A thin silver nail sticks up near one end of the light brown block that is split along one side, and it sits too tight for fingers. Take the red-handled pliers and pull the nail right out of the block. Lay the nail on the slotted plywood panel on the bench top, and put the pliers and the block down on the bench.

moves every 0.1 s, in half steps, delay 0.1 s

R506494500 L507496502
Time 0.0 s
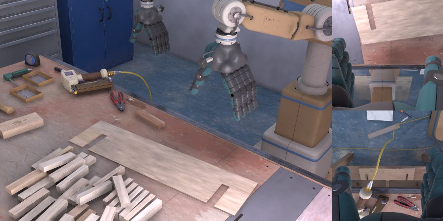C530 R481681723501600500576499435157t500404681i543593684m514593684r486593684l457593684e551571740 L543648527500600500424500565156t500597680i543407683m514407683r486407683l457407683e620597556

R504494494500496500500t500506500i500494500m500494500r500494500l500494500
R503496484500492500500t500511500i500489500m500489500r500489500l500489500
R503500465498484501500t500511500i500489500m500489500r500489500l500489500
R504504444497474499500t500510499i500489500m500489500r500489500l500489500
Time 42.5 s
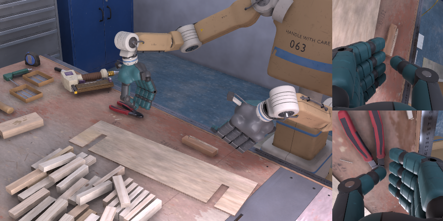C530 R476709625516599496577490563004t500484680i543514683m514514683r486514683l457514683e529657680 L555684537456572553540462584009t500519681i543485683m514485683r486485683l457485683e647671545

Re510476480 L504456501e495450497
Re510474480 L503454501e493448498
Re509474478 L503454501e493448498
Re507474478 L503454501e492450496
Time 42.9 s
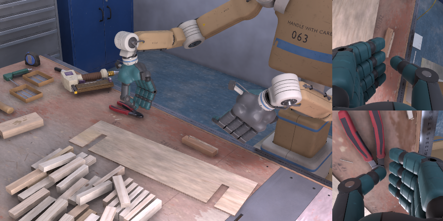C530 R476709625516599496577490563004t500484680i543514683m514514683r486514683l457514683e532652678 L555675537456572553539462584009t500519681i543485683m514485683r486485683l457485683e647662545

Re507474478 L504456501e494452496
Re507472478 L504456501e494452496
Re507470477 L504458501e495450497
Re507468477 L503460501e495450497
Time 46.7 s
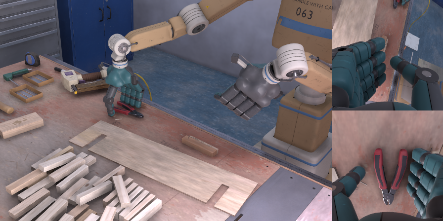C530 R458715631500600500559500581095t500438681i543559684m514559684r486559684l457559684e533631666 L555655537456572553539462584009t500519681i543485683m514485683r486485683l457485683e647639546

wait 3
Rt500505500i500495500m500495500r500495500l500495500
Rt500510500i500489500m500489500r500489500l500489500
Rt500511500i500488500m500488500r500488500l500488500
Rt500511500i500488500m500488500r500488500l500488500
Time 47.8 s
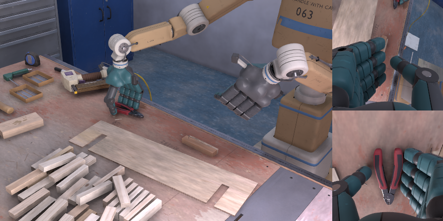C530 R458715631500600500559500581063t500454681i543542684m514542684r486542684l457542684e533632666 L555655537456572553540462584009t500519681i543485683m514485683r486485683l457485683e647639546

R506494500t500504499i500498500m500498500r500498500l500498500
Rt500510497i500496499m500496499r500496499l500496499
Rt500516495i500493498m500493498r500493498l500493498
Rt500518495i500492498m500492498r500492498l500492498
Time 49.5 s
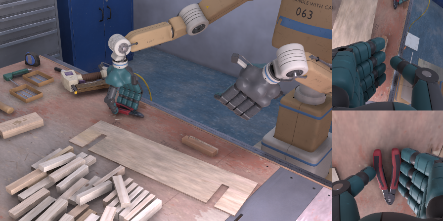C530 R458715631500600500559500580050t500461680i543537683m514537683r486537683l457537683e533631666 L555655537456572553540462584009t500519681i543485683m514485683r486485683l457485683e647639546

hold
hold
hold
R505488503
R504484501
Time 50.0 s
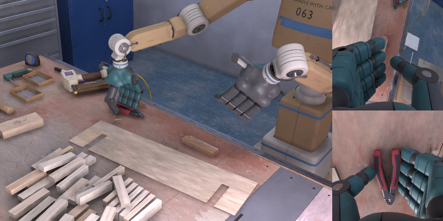C530 R458715631500600500559500580050t500461680i543537683m514537683r486537683l457537683e533632666 L555655537456572553540462584009t500519681i543485683m514485683r486485683l457485683e647639546

R504478501
R506470500
R507466502
R505468503
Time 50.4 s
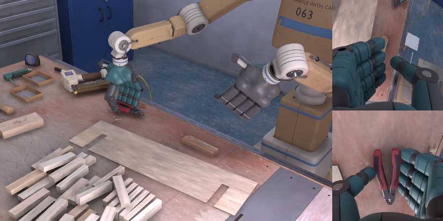C530 R458712631500600500559500581050t500461680i543537683m514537683r486537683l457537683e533632668 L555655537456572553540462584009t500519681i543485683m514485683r486485683l457485683e647639546

R505478503
hold
hold
R504494501500498500500
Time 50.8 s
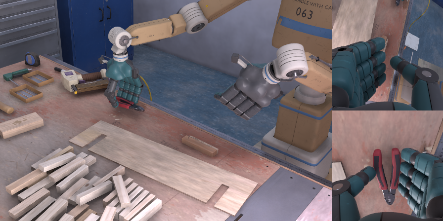C530 R458708631500600500559500580050t500461680i543537683m514537683r486537683l457537683e533631670 L555655537456572553540462584009t500519681i543485683m514485683r486485683l457485683e647639546

hold
R511492494 L502502506501502504500
R521494482499500498500 L498512511501506508500
R535494467497500497500 L492528520503512516500
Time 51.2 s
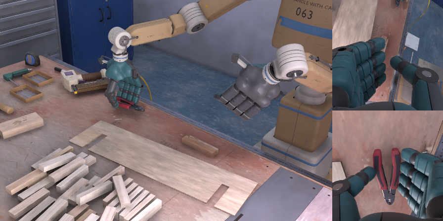C530 R459708630500600500559500581050t500461680i543537683m514537683r486537683l457537683e533631670 L555655537456572554540463583009t500519681i543485683m514485683r486485683l457485683e648640546

R548492454497500497500 L484540529503518522500
R555494445496500495500 L482548535503518527500
R559496442496500493500 L482550540502518531500
R559496444497500492500 L483554544503516533500
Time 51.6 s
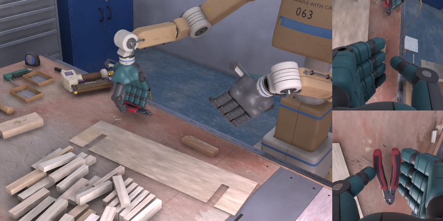C530 R468708620503600498559500581050t500461680i543537683m514537683r486537683l457537683e536636669 L551664543452563561556468577009t500519681i543485683m514485683r486485683l457485683e648643550

R557494443496498495500 L484558546501514534500
R557492443496498495500 L484562548499512534500
R559494444496500493500 L488564551499510534500
R556496447496500493500 L491564547498506532500
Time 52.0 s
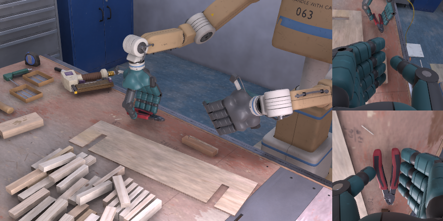C530 R480708608507600496558500581050t500461680i543537683m514537683r486537683l457537683e541641664 L546677553446550568571484569009t500519681i543485683m514485683r486485683l457485683e650649557

R552498455 L491560541496502527500
R548500461 L488552534498502518500
R543502464499500498500 L486544526
R538502470 L486538520
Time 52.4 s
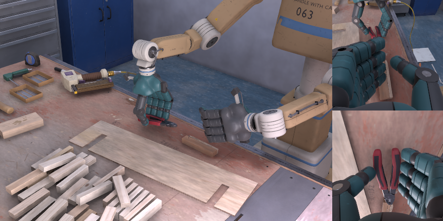C530 R491709597509599494558500581050t500461680i543537683m514537683r486537683l457537683e545645659 L543691562440539570575499566009t500519681i543485683m514485683r486485683l457485683e651652563

R535500473 L491536516
R526500483 L496522512
R515496493 L500506506
hold
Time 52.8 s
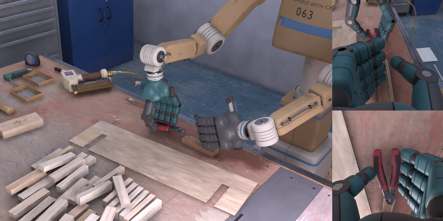C530 R498710591510599494558499581050t500461680i543537683m514537683r486537683l457537683e549648656 L539699566440539570575499566009t500519681i543485683m514485683r486485683l457485683e647649563

hold
hold
hold
R502496499
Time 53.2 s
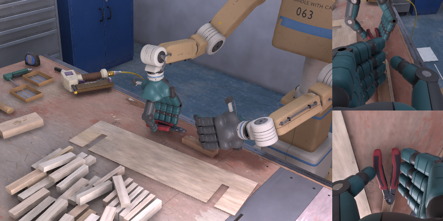C530 R498710591510599494558499581050t500461680i543537683m514537683r486537683l457537683e549648656 L539700566440539569575499566009t500519681i543485683m514485683r486485683l457485683e647649563

R500498500t500518496l500490498
hold
hold
hold
R509498495 L500504506
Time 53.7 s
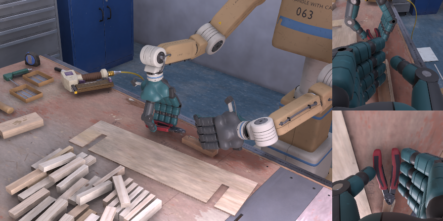C530 R498710591510599494558499581050t500461680i543537683m514537683r486537683l457537683e549648656 L539700566440539569575499566009t500519681i543485683m514485683r486485683l457485683e647649563

R514502491501500502500 L495514510
R513504489501500504500 L498514507
R510506492 L503510503
R508506497 L507510502
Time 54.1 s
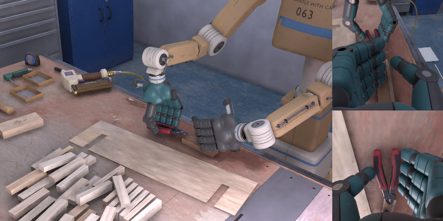C530 R500712589509599494558500581050t500461680i543537683m514537683r486537683l457536683e551649654 L538703567440539570575499566009t500519681i543485683m514485683r486485683l457485683e645646562

R506506498 L510514503
hold
L510514503
R500496500 Ll500498501
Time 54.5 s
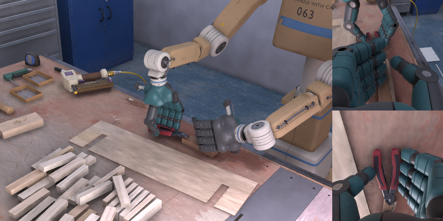C530 R501714589508599494558500581050t500461680i543537683m514537683r486537683l457536683e552649653 L538703567439538569575501566008t500519681i543486683m514486683r486486683l457486683e644645560

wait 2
Ll500497502
Rt500509498i500495499m500495499r500495499l500495499 Ll500496502
Rt500501500i500500499m500500499r500500499l500500499
Rt500499500i500501500m500501500r500501500l500501500
Rt500499500i500502500m500502500r500502500l500502500 Ll500495503
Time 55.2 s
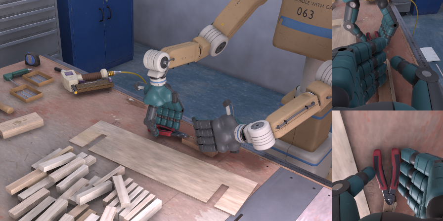C530 R500714589509599494558500581051t500460680i543537683m514537683r486537683l457537683e551649653 L537703567439538569575501566007t500519681i543486683m514486683r486486683l457486683e643645560

Rt500498500i500502500m500502500r500502500l500502500
Rt500498500i500503500m500503500r500503500l500503500
R504498501t500491500i500508500m500510500r500508500l500508500 L510514503l500494503
Rt500490500i500508500m500508500r500508500l500508500
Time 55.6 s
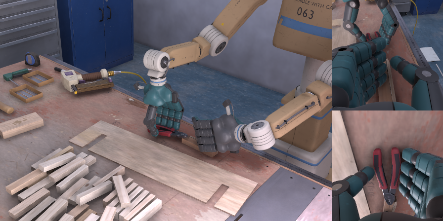C530 R500714589508599494558500581056t500458680i543539683m514539683r486539683l457539683e551649653 L537703567439538569575501566007t500519681i543486683m514486683r486486683l457486683e643645560

Rt500492500 Ll500493503
Rt500496500
hold
Ll500492504
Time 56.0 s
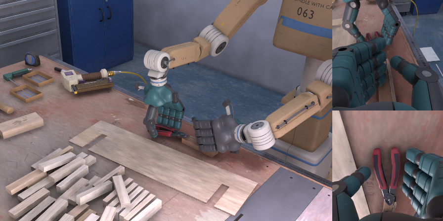C530 R500714589509599494558500581071t500450680i543547683m514547683r486547683l457547683e552649653 L537703567439539569575500566007t500519681i543486683m514486683r486486683l457486683e643645560

hold
Ll500491504
R500488500
R501474502
R501470508501498502500 Ll500490505
R499476522504494505500
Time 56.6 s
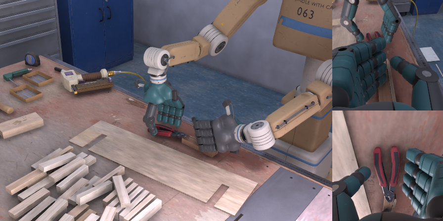C530 R500711589508600494558500582071t500450680i543547683m514547683r486547683l457547683e551649653 L537703567439539569575500566007t500519681i543486683m514486683r486486683l457486683e643645560

R494484534504492507500
R492492539505492509500 Ll500489505
R493498536505492509500
R495500529504492507500
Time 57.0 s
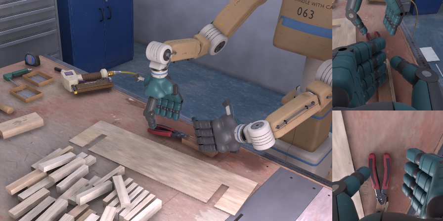C530 R498708596502600498553501585071t500450680i543547683m514547683r486547683l457547683e551650659 L537703567439539569575500566007t500519681i543486683m514486683r486486683l457486683e643644560

R496498520 Ll500488505
R499498509503498501500
hold
R502496499 Ll500487505
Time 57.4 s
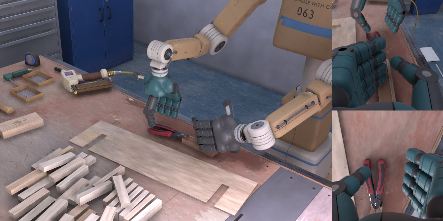C530 R497709600500600500550500587071t500450680i543547683m514547683r486547683l457547683e552651662 L537703567439539569575500566007t500519681i543486683m514486683r486486683l457486683e643644560

hold
R501498502t500506500i500495500m500495500r500495500l500495500
R500502500t500511500i500489500m500489500r500489500l500489500
R500504500t500512500i500488500m500488500r500488500l500488500 Ll500486505
R500504500t500512500i500488500m500488500r500488500l500488500
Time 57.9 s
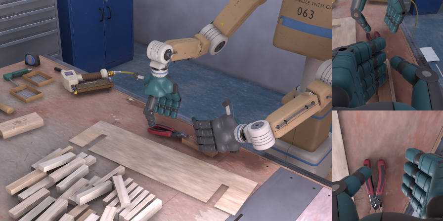C530 R497709600500600500550500587065t500453680i543543683m514543683r486543683l457543683e552651661 L537703567439539569575500566007t500519681i543486683m514486683r486486683l457486683e643644560

R500508500t500502500i500499500m500499500r500499500l500499500
R502514499t500508499i500497500m500497500r500497500l500497500 Ll500485506
R503516501t500503500i500496500m500496500r500496500l500496500
R503516501t500505500
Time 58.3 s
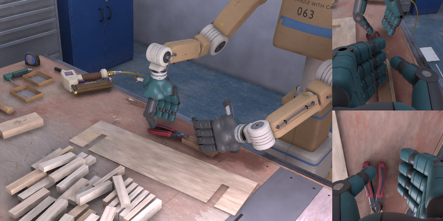C530 R497712600500600500550500587048t500462680i543535683m514535683r486535683l457535683e552651661 L537703567439539569575500566007t500519681i543486683m514486683r486486683l457486683e643644560

R505510503498502501500t500503500i500499500m500499500r500499500l500499500 Ll500484505
R510502505501508502500t500511498i500496499m500496499r500496499l500496499
R516498509501514502500t500517495i500494498m500494498r500494498l500494498
R520498510500516500500t500515496i500494499m500494499r500494499l500494499
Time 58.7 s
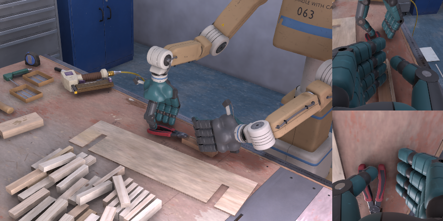C530 R498715601500600500553500585039t500466680i543531683m514531683r486531683l457531683e554653662 L537703567439539569575500566007t500519681i543486683m514486683r486486683l457486683e643644560

R521498512500518500500t500496502i500501501m500501501r500501501l500501501
R520498510500518500500t500490503 Ll500483505
R523498511500518500500t500488504
R522498509500520500500
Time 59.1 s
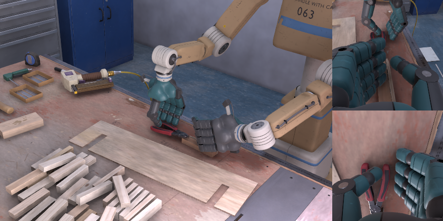C530 R502715603499600500564501577030t500473679i543528683m514528683r486528683l457528683e557655665 L537703567439539569575500566008t500519681i543486683m514486683r486486683l457486683e643644560

R520498508500518500500t500495501
R517498507499514498500
R511498502499508498500 Ll500483505
R506498500t500499500 Ll500483505
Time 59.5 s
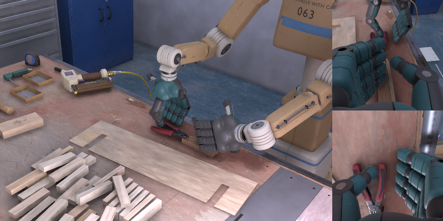C530 R506715605499600499573501568038t500466681i543530684m514530684r486530684l457530684e559657668 L538703567439539570575500566008t500519681i543485683m514485683r486485683l457485683e643644560

Rt500501500 Ll500482505
Ll500482506
hold
Rt500502500
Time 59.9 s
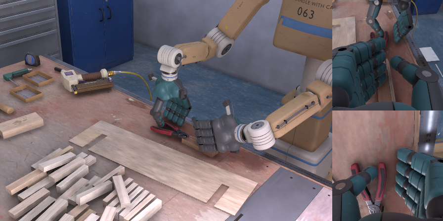C530 R506715605500600499574501567039t500465681i543530684m514530684r486530684l457530684e560657668 L538703567439539570575500566008t500519681i543485683m514485683r486485683l457485683e643644560

hold
R501498502
hold
Ll500481506
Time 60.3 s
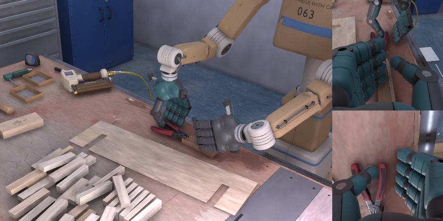C530 R506715605500600499574501567038t500466681i543530684m514530684r486530684l457530684e560657668 L538703567439539570575500566008t500519681i543485683m514485683r486485683l457485683e643644560

hold
hold
R500496494500506500500
R499496485500512500500
R506496481500512500500
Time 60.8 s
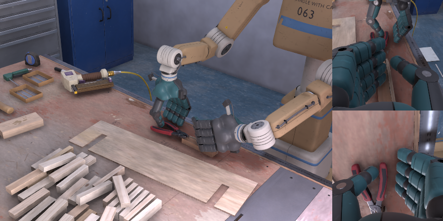C530 R506715604500600499576501565037t500467681i543530684m514530684r486530684l457530684e559657668 L538703567439539569575500566008t500519681i543485683m514485683r486485683l457485683e643644560

R513496481500510500500 Ll500480506
R514496480501508502500
R513496483501506502500
R511496490
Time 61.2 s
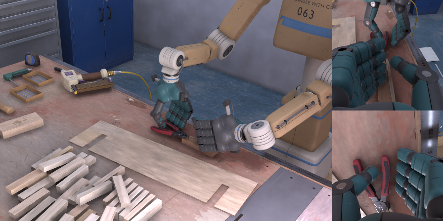C530 R508715600499600500581501559037t500467681i543530684m514530684r486530684l457530684e561657664 L538703567439539570575500566008t500519681i543485683m514485683r486485683l457485683e643644560

hold
hold
R500498500
Rt500504500i500497500m500497500r500497500l500497500 Ll500479506
Rt500509500i500492500m500492500r500492500l500492500
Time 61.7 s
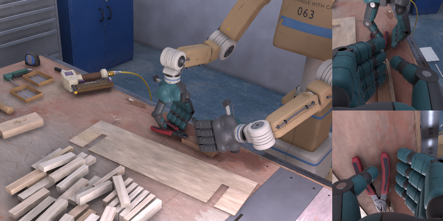C530 R509715599499600500581501558037t500467681i543530684m514530684r486530684l457530684e561658663 L538703567439539569575500566008t500519681i543485683m514485683r486485683l457485683e643644560

Rt500513500i500488500m500488500r500488500l500488500
Rt500513500i500488500m500488500r500488500l500488500
Rt500503499i500499500m500499500r500499500l500499500
Rt500507497i500500499m500500499r500500499l500500499
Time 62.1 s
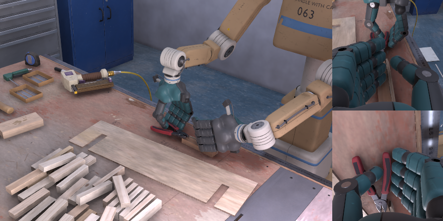C530 R509715599499600500581501558016t500477681i543518684m514518684r486518684l457518684e561658663 L538703567439539570575500566008t500519681i543485683m514485683r486485683l457485683e643644560

Rt500513494i500497498m500497498r500497498l500497498
Rt500518492i500493497m500493497r500493497l500493497
Rt500515493m500493497
Rt500516493i500492497m500491497r500491497l500492497 Ll500478506
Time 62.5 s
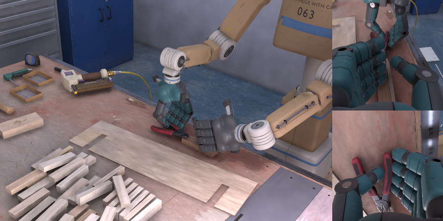C530 R509715599499600500581501558013t500481679i543519683m514519683r486519683l457519683e561658663 L538703567439539570575500566008t500519681i543485683m514485683r486485683l457485683e643644560

Rt500515494i500492498l500492498
Rm500491497
R502496499500500500500
hold
Ll500478507
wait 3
Ll500478507
hold
hold
R505492496497500499500
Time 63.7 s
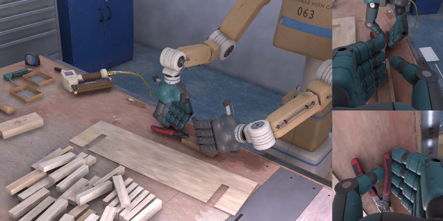C530 R509715599500600500581500558012t500481679i543519683m514519683r486519683l457519683e561658662 L538703567439539570575500566008t500519681i543485683m514485683r486485683l457485683e643644560

R508490493497500497500 Ll500477507
R511492490
R513494489
R514494487
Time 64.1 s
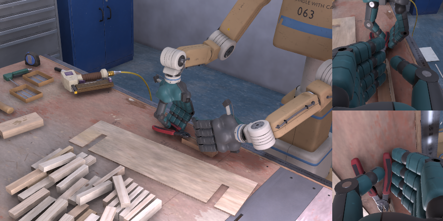C530 R510714597501600499581500558012t500481679i543519683m514519683r486519683l457519683e561658662 L538703567439539570575500566008t500519681i543485683m514485683r486485683l457485683e643644560

R514494487
R514494487t500514495m500491497r500491497
R513496487
R509498490
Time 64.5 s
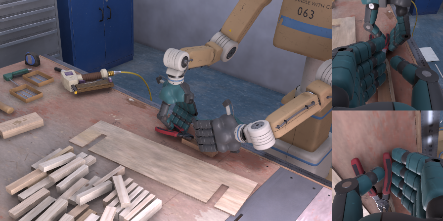C530 R513714595501600499581500558012t500481679i543519683m514519683r486519683l457519683e563658660 L538703567439539570575500566008t500519681i543485683m514485683r486485683l457485683e643644560

R506500494
R504498494
R504496494
hold
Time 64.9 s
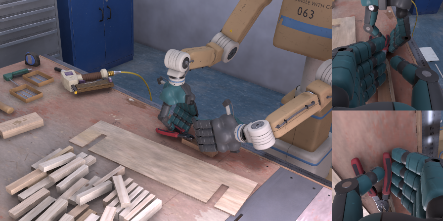C530 R514714594501600499581500558013t500480679i543518683m514518683r486518683l457518683e564659659 L538703567439539569575500566008t500519681i543485683m514485683r486485683l457485683e643644560

hold
R500496494499494498500
R497498491499490498500
R494498489501488497500
R495498491501488497500
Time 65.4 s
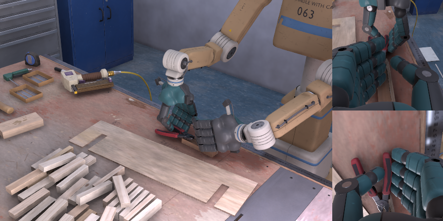C530 R513715593502600500578498562013t500480679i543518683m514518683r486518683l457518683e563658658 L538703567439539569575500566009t500519681i543485684m514485684r486485684l457485684e643644560

R497496492499492498500
hold
R506498498500500500500
R506498498
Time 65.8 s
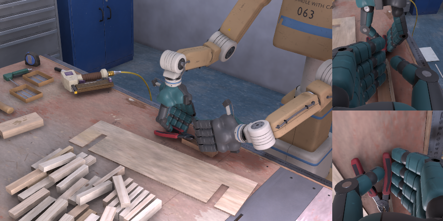C530 R512715593504600500575497566013t500480679i543518683m514518683r486518683l457518683e561657656 L538703567439539570575500566009t500519681i543485684m514485684r486485684l457485684e643644560

Rt500511496i500495498m500493497r500493497l500495498
Rt500504499i500498499m500498499r500498499l500498499
Rt500499500i500501500m500501500r500501500l500501500
Rt500499500i500501500m500501500r500501500l500501500
Rt500498500i500502500m500502500r500502500l500502500
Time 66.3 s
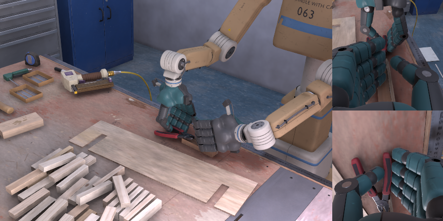C530 R512715593503600501575497566014t500479679i543519683m514519683r486519683l457519683e561657656 L538703567439539570575500566009t500519681i543485684m514485684r486485684l457485684e643644560

Rt500498500i500502500m500502500r500502500l500502500
Rt500497500i500503500m500503500r500503500l500503500
Rm500503500
Rm500502500
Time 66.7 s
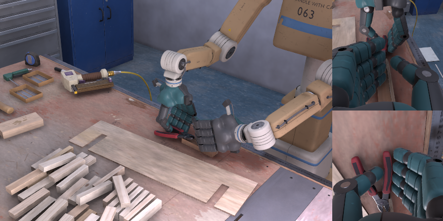C530 R512715592504600500575497566021t500476679i543523683m514523683r486523683l457523683e561657656 L538703567439539570575500566009t500519681i543485684m514485684r486485684l457485684e643644560

Rt500498500r500501500 Ll500476506
Rt500497500i500501500r500501500l500501500
R503486501t500497501m500501500
R503474501
R500470500
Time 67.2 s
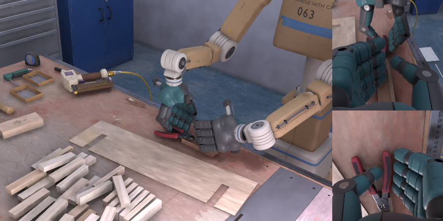C530 R512713592504600500575497566024t500474680i543524683m514524683r486524683l457524683e561657656 L538703567439539570575500566009t500519681i543485683m514485683r486485683l457485683e643644560

R500474500
R500484500
hold
hold
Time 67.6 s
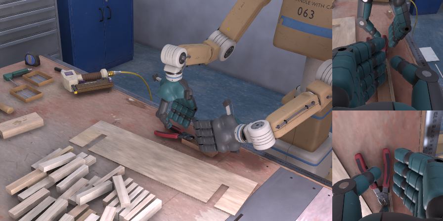C530 R512709592503600500575497566026t500473680i543524683m514524683r486524683l457524683e560656656 L538703567439539570575500566009t500519681i543485684m514485684r486485684l457485684e643644560

R499496496500498500500t500497500i500503500m500503500r500503500l500503500
R497496492500496500500t500491500i500508500m500508500r500508500l500508500
R496496489498494501500t500486500i500514500m500514500r500514500l500514500
R496498489498494501500t500482500i500517500m500517500r500517500l500517500
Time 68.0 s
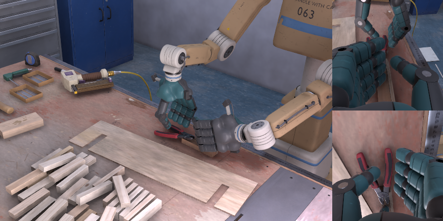C530 R511709591504600500574497567033t500469680i543528683m514528683r486528683l457528683e560656655 L538703567439539570575500566009t500519681i543485684m514485684r486485684l457485684e643644560

R496498489499492503500t500480500i500519500m500519500r500519500l500519500
R496496489499492503500t500479500i500519500m500519500r500519500l500519500
R494494489498494501500t500478500i500519500m500519500r500519500l500519500
R494496489498494501500i500514500m500514500r500514500l500514500
